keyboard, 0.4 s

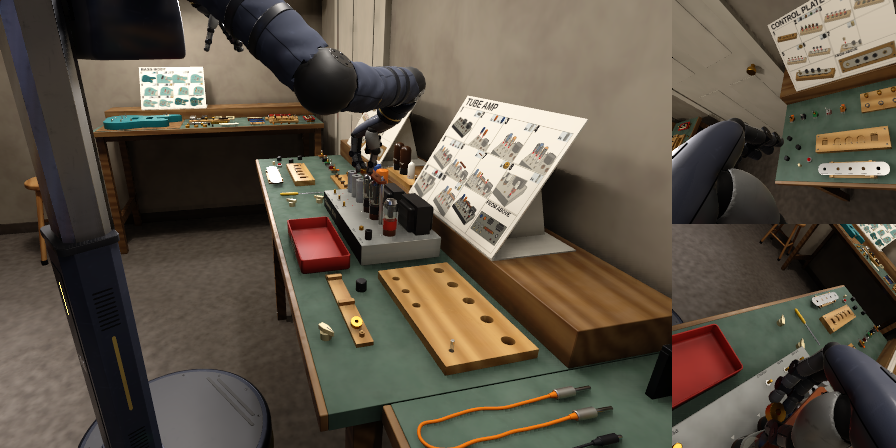R 70 264 993, 0 100 0, -65 0 76, 12, tips 15 32 124, 24 60 125, 6 58 126, -10 43 56, -22 42 51. L -353 -4 1445, 0 100 0, -72 0 -69, 96, tips 15 12 123, 21 -106 124, 4 -106 125, -13 -107 122, -28 -104 102. Base. Camera 450, 0 38 92, 100 0 0

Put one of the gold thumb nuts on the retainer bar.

R> d5 r14 w75 q20 x12
